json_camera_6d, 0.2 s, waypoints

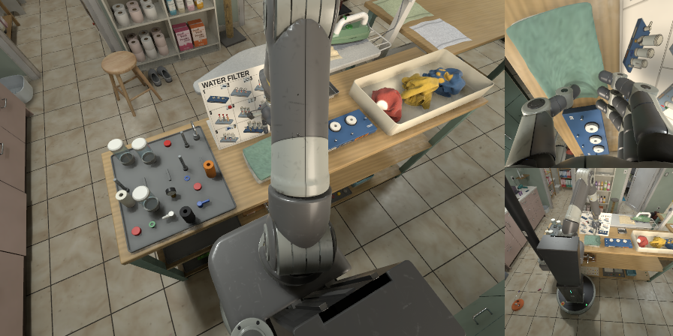R 91 -145 987, 8 49 87, -18 -85 49, 30, tips 0 -28 176, 30 25 178, 0 26 178, -30 26 178. Base. Head -26 60. Camera 894, 0 -50 -87
{"arm": {"position": [0.091, -0.145, 0.987], "rotation": [-0.981, 0.194, -0.022, -0.180, -0.851, 0.493], "gripper": 0.030, "thumb": [0.000, -0.028, 0.176], "index": [0.030, 0.025, 0.178], "middle": [0.000, 0.026, 0.178], "ring": [-0.030, 0.026, 0.178]}, "base": [0.000, 0.000, 0.000], "head": [-0.454, 1.046]}

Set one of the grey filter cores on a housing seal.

{"arm": {"position": [-0.018, -0.123, 0.963], "rotation": [-0.980, 0.196, -0.024, -0.182, -0.849, 0.495], "gripper": 0.026, "thumb": [0.000, -0.027, 0.176], "index": [0.030, 0.024, 0.178], "middle": [0.000, 0.024, 0.178], "ring": [-0.030, 0.024, 0.178]}, "base": [0.000, 0.000, 0.000], "head": [-0.453, 1.046]}
